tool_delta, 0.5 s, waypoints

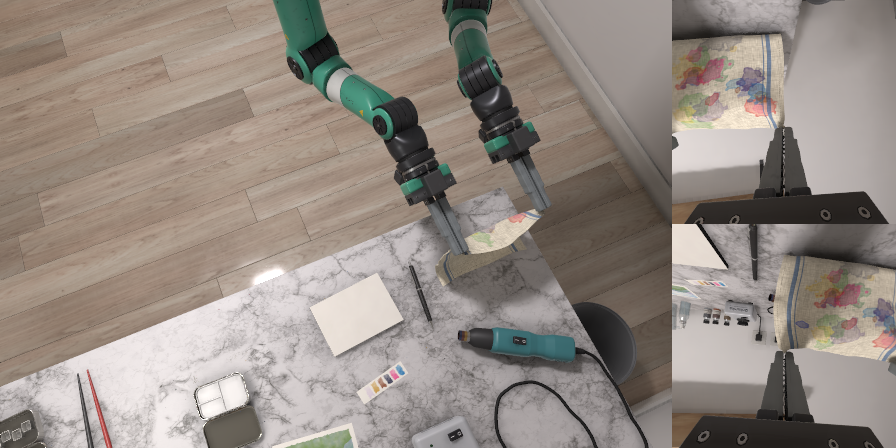R 208 830 258, 45 31 -84, 88 0 47, 2. L 360 830 339, 45 31 -84, 88 0 47, 1. Base. Camera 989, 0 94 34, 100 0 0

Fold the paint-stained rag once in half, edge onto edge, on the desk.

R575500464500503500498 L574501465500504500501 B500500500
